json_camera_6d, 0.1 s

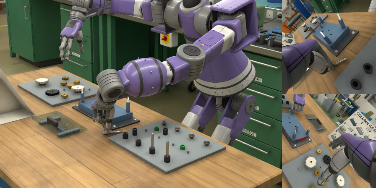R -269 -158 1874, -1 94 35, -43 31 -85, 96, tips 15 -12 123, 24 105 124, 6 106 125, -10 40 66. L -116 119 1550, -1 94 34, 35 32 -88, 0, tips 15 -39 124, 17 -54 125, 7 -44 67, -10 -41 59. Base. Camera 662, 1 -94 -34
{"right": {"position": [-0.269, -0.158, 1.874], "rotation": [0.901, 0.160, -0.404, -0.435, 0.307, -0.847], "gripper": 0.096, "thumb": [0.015, -0.012, 0.123], "index": [0.024, 0.105, 0.124], "middle": [0.006, 0.106, 0.125], "ring": [-0.010, 0.040, 0.066]}, "left": {"position": [-0.116, 0.119, 1.550], "rotation": [0.936, -0.108, 0.334, 0.351, 0.320, -0.880], "gripper": 0.000, "thumb": [0.015, -0.039, 0.124], "index": [0.017, -0.054, 0.125], "middle": [0.007, -0.044, 0.067], "ring": [-0.010, -0.041, 0.059]}, "base": [0.000, 0.000, 0.000]}

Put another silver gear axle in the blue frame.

{"right": {"position": [-0.269, -0.157, 1.874], "rotation": [0.901, 0.160, -0.404, -0.434, 0.307, -0.847], "gripper": 0.096, "thumb": [0.015, -0.012, 0.123], "index": [0.023, 0.106, 0.124], "middle": [0.006, 0.106, 0.125], "ring": [-0.010, 0.040, 0.066]}, "left": {"position": [-0.124, 0.120, 1.550], "rotation": [0.891, -0.148, 0.430, 0.454, 0.312, -0.834], "gripper": 0.000, "thumb": [0.015, -0.044, 0.123], "index": [0.017, -0.050, 0.124], "middle": [0.007, -0.044, 0.067], "ring": [-0.010, -0.041, 0.059]}, "base": [0.000, 0.000, 0.000]}
